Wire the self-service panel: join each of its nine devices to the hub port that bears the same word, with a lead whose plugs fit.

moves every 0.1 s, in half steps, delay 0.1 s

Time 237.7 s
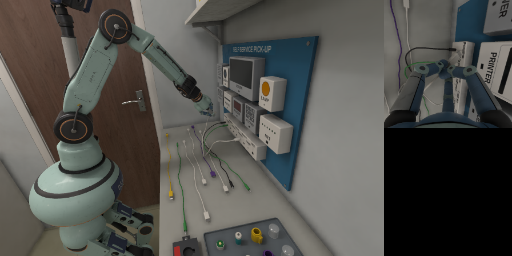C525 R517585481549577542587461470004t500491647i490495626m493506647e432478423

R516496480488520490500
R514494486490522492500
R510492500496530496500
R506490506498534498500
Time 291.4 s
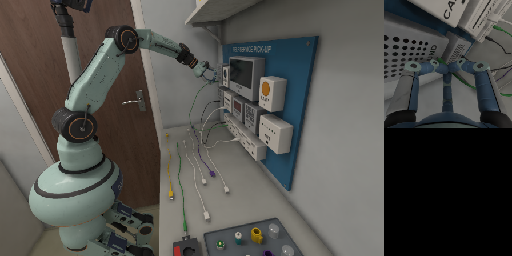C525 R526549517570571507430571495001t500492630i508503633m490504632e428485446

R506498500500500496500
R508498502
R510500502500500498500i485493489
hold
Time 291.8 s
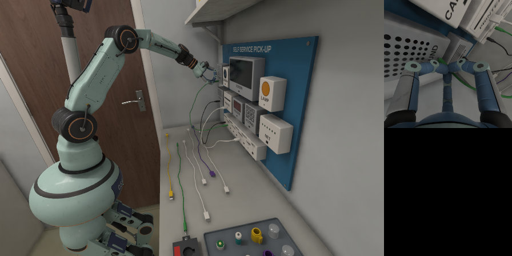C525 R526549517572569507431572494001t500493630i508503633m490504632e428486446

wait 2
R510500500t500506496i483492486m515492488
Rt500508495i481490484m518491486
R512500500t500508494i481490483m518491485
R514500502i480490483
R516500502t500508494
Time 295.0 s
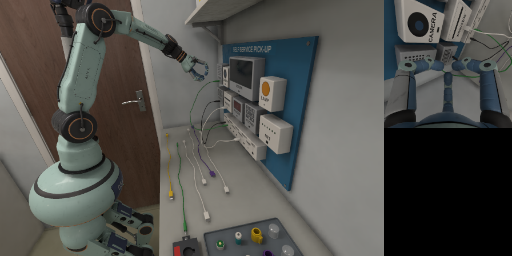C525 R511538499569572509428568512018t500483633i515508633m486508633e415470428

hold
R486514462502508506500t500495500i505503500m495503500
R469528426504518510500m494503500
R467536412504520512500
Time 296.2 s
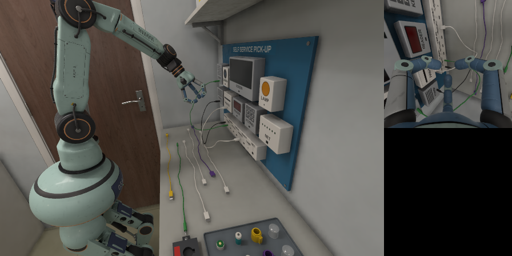C525 R502559454553584488432551552029t500478633i520511633m480511633e409465414

R515560428502534510500
R511566428500532510500
R507568430500530510500
R501568434498530510500
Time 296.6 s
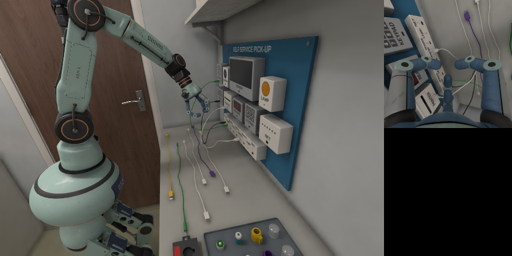C525 R505573438542588477443545568029t500478633i520511633m480511633e417468416

R497572436498530512500
R495574440500528512500
R491576442500528512500
R488578448498528512500
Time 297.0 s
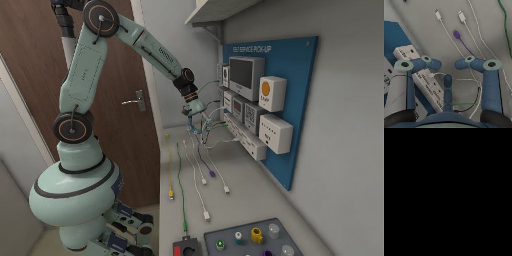C525 R504588425529591470454541579029t500478633i520511633m480511633e426472417

R486582454498528512500
R494588460500530510500
R506592466502530508500
R518590474502528504500
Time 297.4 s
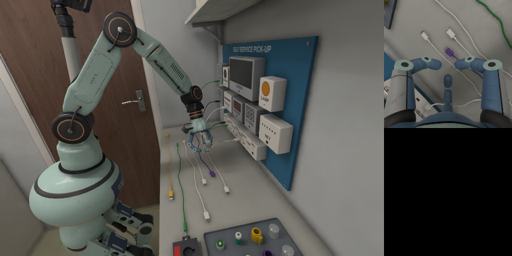C525 R502609414512593464471538588029t500478633i520511633m480511633e442484419

R526588484502526502500
R524570496502520500500
R518552500502512500500
R510524502
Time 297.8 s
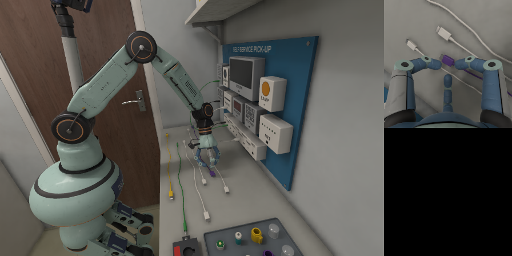C525 R507625412505593464485536592029t500478633i520511633m480511633e454497420

R502506502500502498500
R500500500
hold
R500500500500498500500t500501499i499499499m501500499
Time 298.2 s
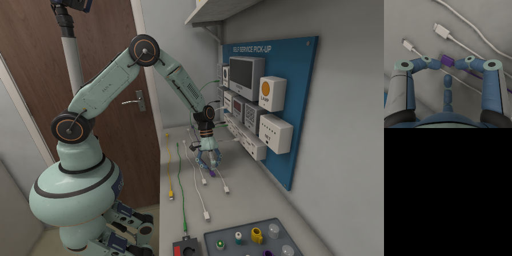C525 R507626412506593464486536592029t500478633i520511633m480511633e455498420

R498506502498490500500t500504499i496498498m504498498
R496514504498484500500t500501500i499500500m501500500
R494516504496482500500t500502499i497499499m502498499
R496516502496482500500t500499501i500500501m500500501
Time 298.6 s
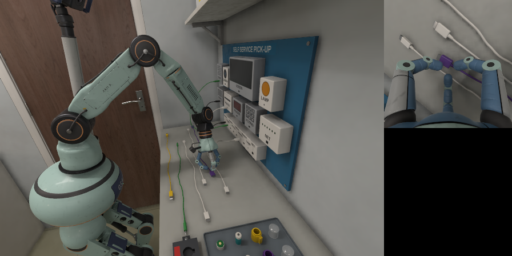C525 R507629413509592463477538590025t500480632i518510632m482510632e455498421

R498516502498488500500
R500514500
R500510500
R500508500
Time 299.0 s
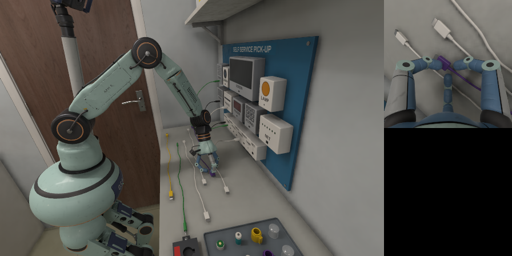C525 R507632413511592463472539588025t500479633i518510633m482510633e456500422

hold
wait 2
R500504500t500505500i495497500m504498500
R500506500
R500508500500500500500t500505500i495497500m504498500
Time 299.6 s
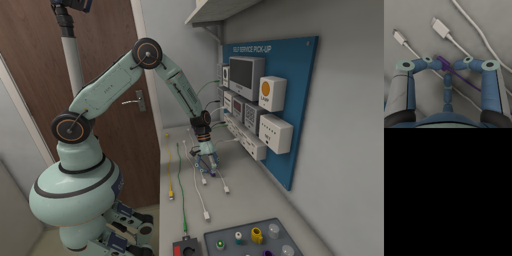C525 R507632413511592463473539588021t500481633i515509633m484509633e456500422

R500510500t500504500i495497500m504498500
R502510500i495497500m504498500
R502512500t500503500i499500499m504498500
Rt500503501m505498500
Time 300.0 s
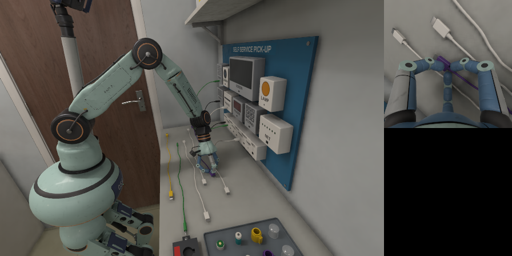C525 R507632413512592463473539588013t500484632i512507634m488507633e456501422

Rt500503501m501500500
Rt500499500i497498498m502499498
Rt500501500i495497498m504498497
hold
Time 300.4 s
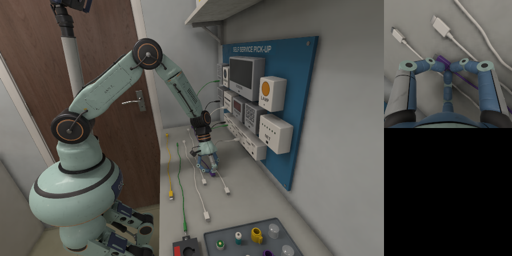C525 R507632413512592463473539588011t500484630i510506632m489506632e456501422

Rt500501501
hold
hold
R500506498496500500500
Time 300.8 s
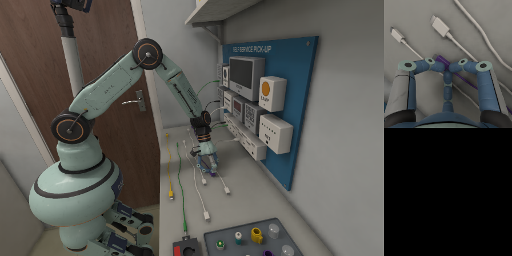C525 R507632413512592463473539588008t500484630i509506632m491505631e456501422

R500502500492500498500
R498500500488500498500
R498496500482500496500
R500492502478502494500t500501500i497498498m503499499
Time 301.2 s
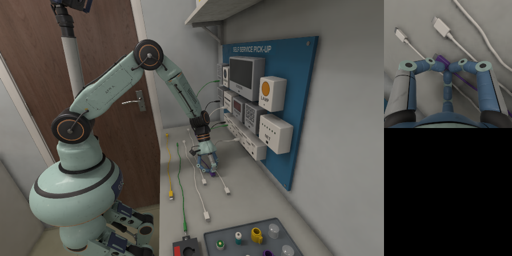C525 R507632413514588455473547584008t500485631i509505632m491505631e456502425

R500488504476502492500t500502500
R498484504476500492500i497499498
R498480504478500494500
R500480502484500496500i496499498m503499498
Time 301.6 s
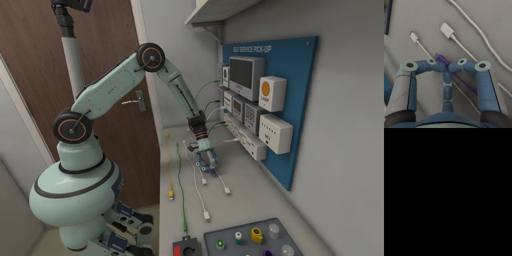C525 R507628414518578441477562575006t500487631i509504632m491504632e456504431

R500484500490500498500t500501500
R500492500
R500498500i496498498m504499498
hold
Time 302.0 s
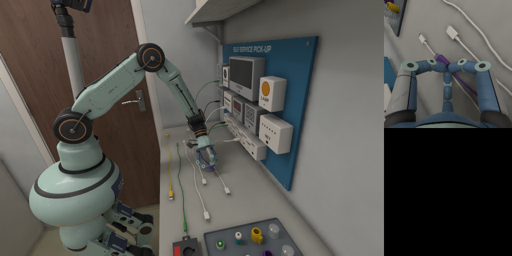C525 R507626414519575437478566572006t500487631i509504632m491504632e455504432

hold
Rt500501500
R494494500500496500500i495498497m505498497
R484482502502490502500
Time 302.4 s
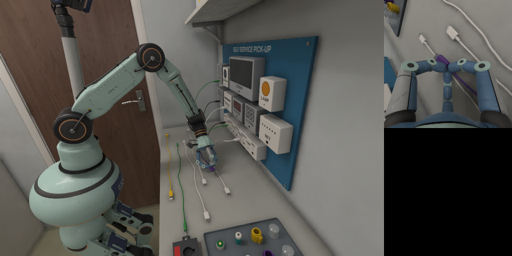C525 R506625414520575437477566572005t500488631i509504632m491504632e455503432

R478472508502480506500t500501499
R478466514502472506500
R482464520504468506500
R488466526506466506500t500501500
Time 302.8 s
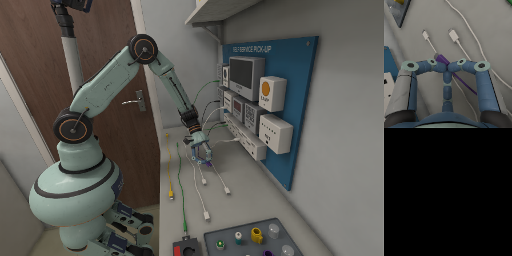C525 R502618417528578444461563567004t500488630i509504632m491504632e448494430

R494468532506466504500
R498468534504468502500
R500468538506466502500
R500468544506464502500i494498497
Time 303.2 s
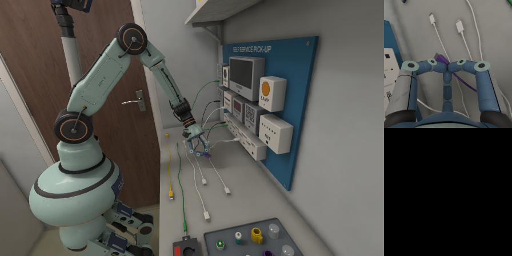C525 R502611425540581456443559557004t500488631i509504632m491504632e440485429

R500468544506466500500
R500470546506466500500
R500472546504466500500t500501500m506498497
R500474548504464500500
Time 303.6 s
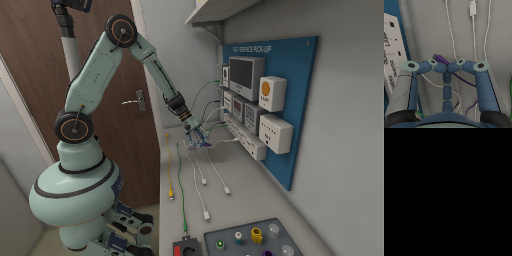C525 R502604435549582471429557541003t500489630i508503633m491503632e433479427

R498480544502466500500
R498484544502466502500t500501500
R504490544502464502500
R514498544502466502500
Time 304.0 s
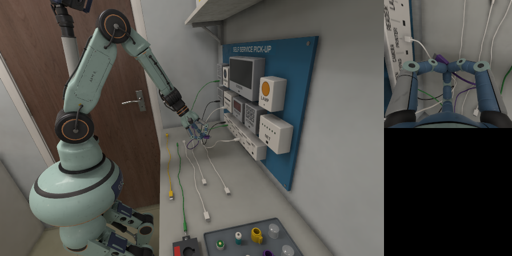C525 R502601446554583486420556522003t500490630i508503633m491503633e429476426

R526504548502466500500
R538506552502466498500i494498496
R549506556502464498500
R557508555502464496500
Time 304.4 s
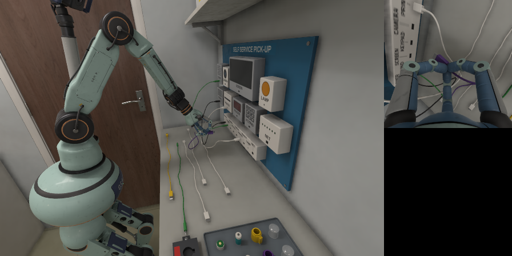C525 R510602458556583501417556501002t500490630i508502633m491503633e433479427

R569512553500468494500
R578514547496474494500
R574516535498484496500
R556516521502498498500
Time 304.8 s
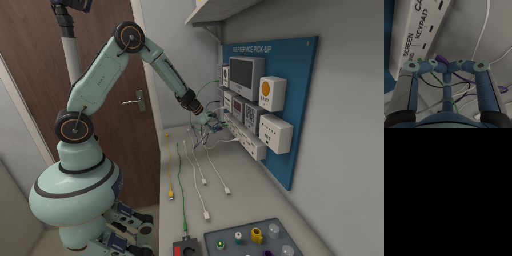C525 R525605468558581511421559484002t500490630i508502633m491503633e442488431

R536510510
R516504504
R504500502
hold
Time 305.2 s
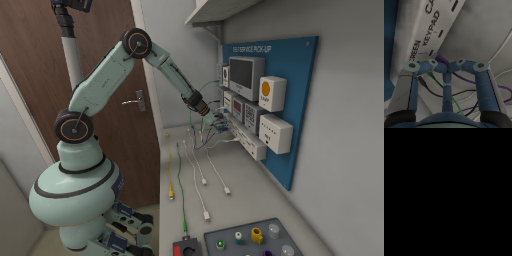C525 R529607470558581511421559485002t500490630i508502633m491503633e444491432

hold
hold
hold
R502498500498504500500
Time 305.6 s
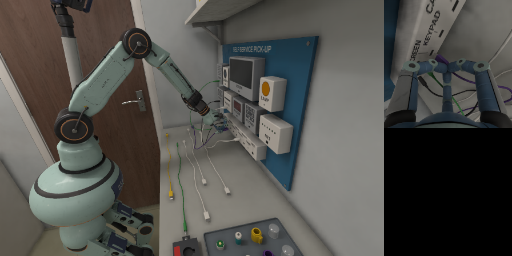C525 R529607470558581511421559485002t500490630i508502633m491503633e444491432

R504496502496508500500
R504496504494510500500
R504498502494510500500
R502500500
